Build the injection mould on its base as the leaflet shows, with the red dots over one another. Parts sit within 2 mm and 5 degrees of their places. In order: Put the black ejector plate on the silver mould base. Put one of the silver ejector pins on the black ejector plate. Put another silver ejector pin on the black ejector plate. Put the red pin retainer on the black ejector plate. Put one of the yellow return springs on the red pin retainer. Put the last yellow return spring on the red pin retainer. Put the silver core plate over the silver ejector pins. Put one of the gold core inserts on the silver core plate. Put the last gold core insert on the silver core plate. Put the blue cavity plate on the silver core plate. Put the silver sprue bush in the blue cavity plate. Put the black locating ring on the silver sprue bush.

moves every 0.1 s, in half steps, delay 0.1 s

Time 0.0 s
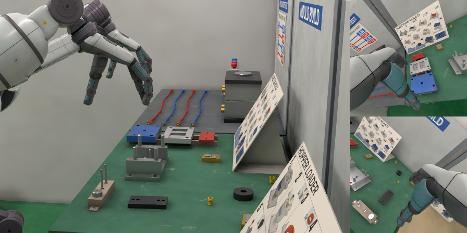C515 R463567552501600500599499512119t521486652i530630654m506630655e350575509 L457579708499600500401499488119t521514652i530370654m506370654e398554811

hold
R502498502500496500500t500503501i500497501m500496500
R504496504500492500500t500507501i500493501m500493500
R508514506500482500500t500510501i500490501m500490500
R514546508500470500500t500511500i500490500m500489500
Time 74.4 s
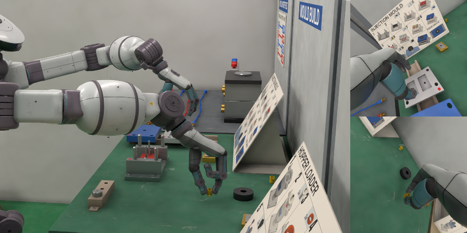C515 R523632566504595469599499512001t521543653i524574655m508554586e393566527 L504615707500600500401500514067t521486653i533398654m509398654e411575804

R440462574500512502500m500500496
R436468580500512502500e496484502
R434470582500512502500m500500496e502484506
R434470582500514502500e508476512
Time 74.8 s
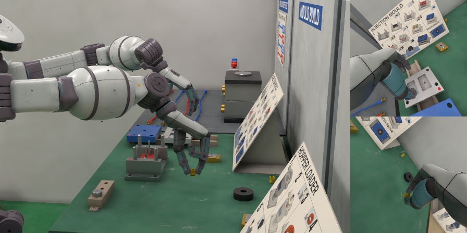C515 R511623581502595470600499504000t521543653i524574655m508554582e391562527 L504615708500600500401500514067t521486653i533398654m509398654e411575804

R434468582500514502500t501506499m500501498e512470516
R434468582500512502500e516466522
R434470584500512502500e520464526
R434470582500514502500e524464530
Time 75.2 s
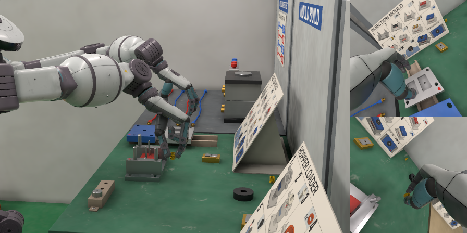C515 R496616598500595470600499495001t521543653i524574655m509555579e393557529 L504615707500600500401500514067t521486653i533398654m509398654e411575804

R436470580500512502500e526460536
R438472578500512504500e528460538
R446484568500510502500
R460504552498508502500
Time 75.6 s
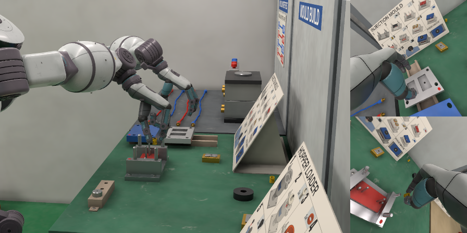C515 R482610614497595470599499486001t521543653i524574655m509555579e397549536 L504615707500600500401500514067t521486653i533398654m509398654e411575804

R474524532
R488536516500502502500
R496532506502502502500
hold
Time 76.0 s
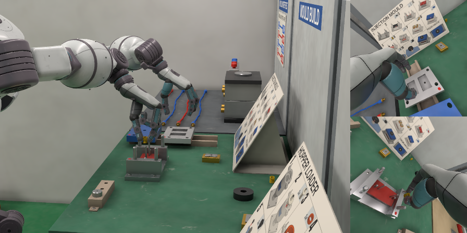C515 R476614622495595470598499483001t521543653i524574655m509555579e401546540 L504615708500600500401500514067t521486653i533398654m509398654e411575804

hold
hold
R500514500
R500528500
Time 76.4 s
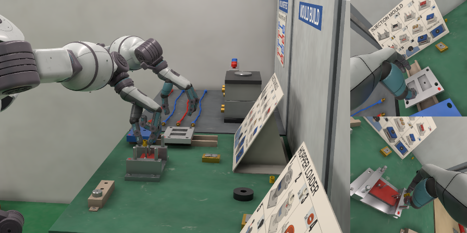C515 R476616622495595470598500482001t521543653i524574655m509555579e402547540 L504615708500600500401500514067t521486653i533398654m509398654e411575804

R500534502
R500532502
R500530504e508514498
R500526502e508514500
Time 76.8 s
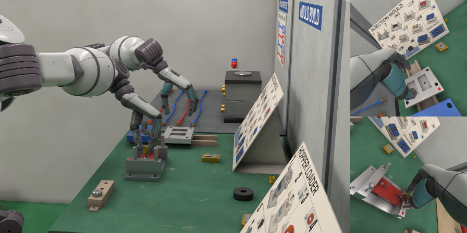C515 R476622622494595470598500482001t521543653i524574655m509555579e403548541 L504615707500600500401500514067t521486653i533398654m509398654e411575804

R500520500e504510498
R500514500e504510500
R500516500e504508500
R500520500
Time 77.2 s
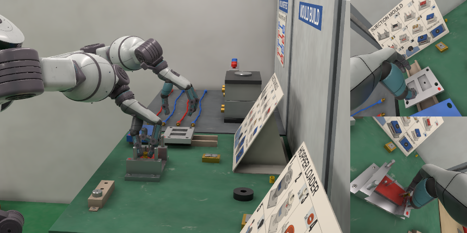C515 R476626623494595470598500482001t521543653i524574655m509555579e405551541 L504615707500600500401500514067t521486653i533398654m509398654e411575804

R500520500
R498518500
hold
R500504500
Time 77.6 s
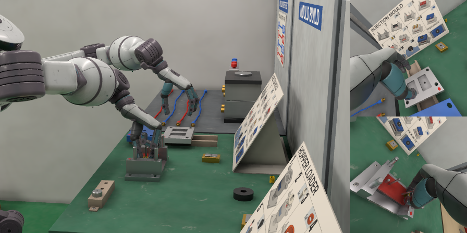C515 R476630623494595470598500482001t521543653i524574655m509555579e406552541 L504615707500600500401500514067t521486653i533398654m509398654e411575804

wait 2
Rt502505499i501495499
Rt500502500i500498500
Rt500499500i500501500
hold
Rt500499500i500501500
Rt500499500i500502500
Rt500497500i499504500
Rt501493500i499508500m500500502
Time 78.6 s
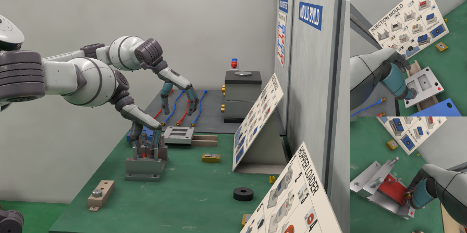C515 R476630623495595470598500482004t521541654i524575655m509555579e406552541 L504615708500600500401500514067t521486653i533398654m509398654e411575804

Ri499509500m500500505
Rt501497500i499509501m500497507
Ri499507501m500499509
Rm500501505
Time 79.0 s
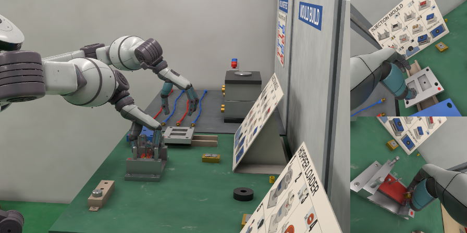C515 R476630623495595470598500482013t521535654i523582654m509553585e406552541 L504615708500600500401500514067t521486653i533398654m509398654e411575804

R500498498m500502505
R500480500m500500503
R502456500i500499500m500500503
R506432500i501496500m500500502
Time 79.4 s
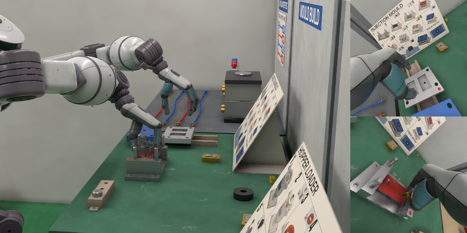C515 R476628623495595470598500482015t522535654i522586655m509554591e405552541 L504615707500600500401500514067t521486653i533398654m509398654e411575804

R514420496502500498500i501495500e484480496
R536430492508502498500
R558454484512504496500
R582484480516504494500
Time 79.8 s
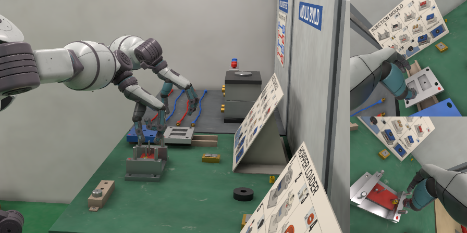C515 R481613622495596474598500481013t522535654i523582655m509554593e402548540 L504615708500600500401500514067t521486653i533398654m509398654e411575804

R596506476520506492500
R604520472522506490500e510532494
R606526470522506490500e514536496
R608528470522506490500e518536500
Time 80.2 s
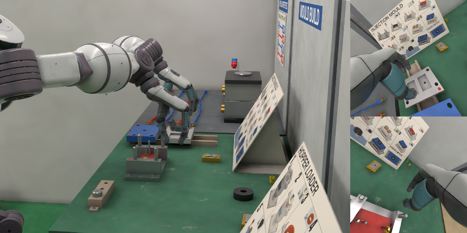C515 R502614618499599488597498477012t522535654i523581655m509554593e403551540 L504615708500600500401500514067t521486653i533398654m509398654e411575804

R608528470522506490500e522534506
R606528472522506490500e524530510
R606528472522508490500e526532512
R606528472524508490500
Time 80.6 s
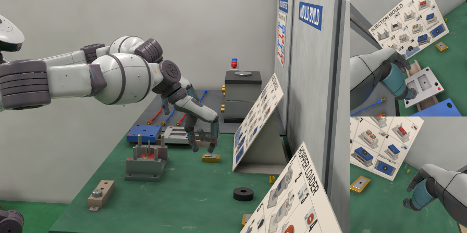C515 R525619612504600503596498472012t522535654i523581655m509554593e408557542 L504615707500600500401500514067t521486653i533398654m509398654e411575804

R606530470524506490500
R608530472522506490500
R608530472522508490500
R608530472524508490500e544546536 Le500500500
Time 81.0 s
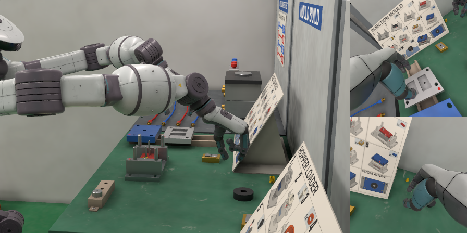C515 R547625607509598520594498467012t522535654i523581655m509554593e416563547 L504615707500600500401500514067t521486653i533398654m509398654e411575804

R604530472524506492500e548550542
R596528476520506492500e546548546
R582526478516506492500
R554526486512506494500
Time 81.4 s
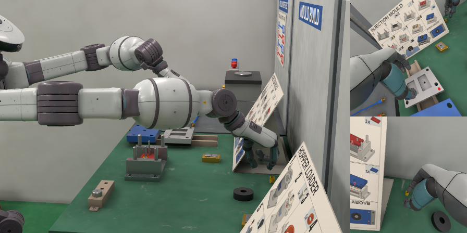C515 R569630603513593534593500463012t522535654i523581655m509554593e426573557 L504615707500600500401500514067t521486653i533398654m509398654e411575804

R528526492
R512516498
R504506500500500498500
hold
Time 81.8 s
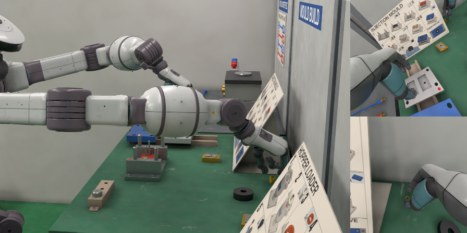C515 R575634601515591538592500462012t522535654i523581655m509554593e430578562 L504615707500600500401500514067t521486653i533398654m509398654e411575804

hold
R498512500
R498524500502500498500
R498530500
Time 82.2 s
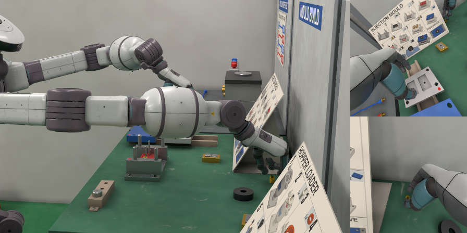C515 R574635601516591538592500462012t522535654i523581655m509554593e430578561 L504615708500600500401500514067t521486653i533398654m509398654e411575804

R500524500
R500512500
hold
hold
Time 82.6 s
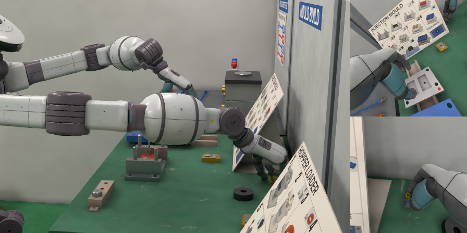C515 R574639601516591539592500462012t522535654i523581655m509554593e430580561 L504615708500600500401500514067t521486653i533398654m509398654e411575804

hold
Rt500502500i500497500
Rt500505500i500494500
Rt500505500
Rt500505500i501494500
Rt500505500i501494500
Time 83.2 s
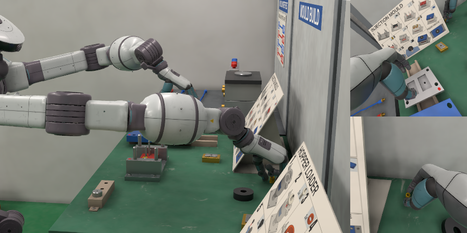C515 R574639601516591539592500462006t522539654i523577655m509554593e430580561 L504615707500600500401500514067t521486653i533398654m509398654e411575804

Rt500505500i501494500
Rt500502499i500497499
Rt500506498i501494498m500500498
R500500500t500508497i501492497m500499496
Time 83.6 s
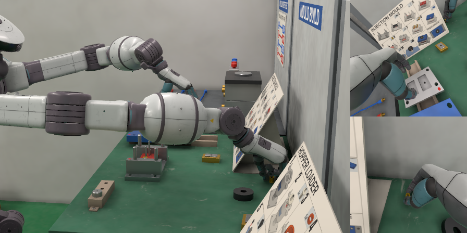C515 R574639601516591539592500462002t522541654i524574656m509554593e430580561 L504615707500600500401500514067t521486653i533398654m509398654e411575804

R498488502
R492474504t501508498i501492498m500500496
R474470512500498500500m500500496
R452474522500496500500m500500496
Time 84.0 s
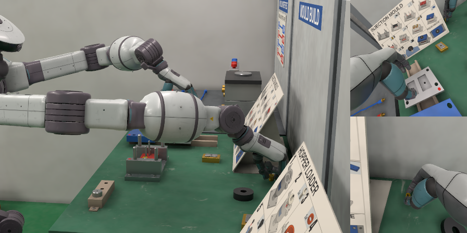C515 R574637602516591539592500462001t521542653i524573655m509554588e429579560 L504615707500600500401500514067t521486653i533398654m509398654e411575804

R430478530498494500500m500500496
R414478536500494500500
R406478542500494502500m500500496e446484442
R404478542500494502500
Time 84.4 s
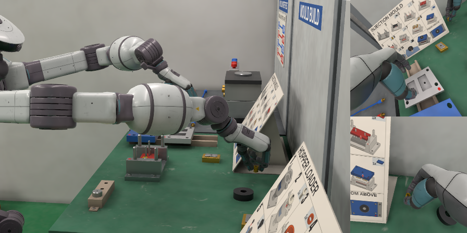C515 R560632608516591538594499465001t522542653i524573655m509554584e421573550 L504615707500600500401500514067t521486653i533398654m509398654e411575804

R406478542500492502500m500501497
R404480542500492504500
R406478544502492504500
R406476544502492502500m500501498
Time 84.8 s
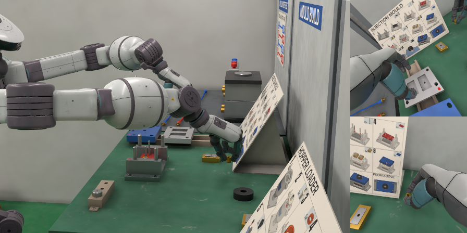C515 R540627616514591539595499469002t522542653i524573655m509555580e411570540 L504615707500600500401500514067t521486653i533398654m509398654e411575804

R404476542500492502500e460496468
R404478542500492504500e464498472
R406478542500492504500e466500474
R406474544500492502500
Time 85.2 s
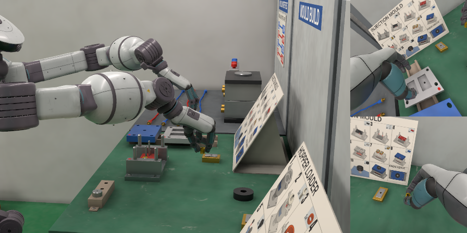C515 R519623625512591539596499473002t522542653i524573655m509556578e402569533 L504615707500600500401500514067t521486653i533398654m509398654e411576804

R404478544500494502500
R406480542500494502500
R406478542500492502500
R408478542500492504500e478502484
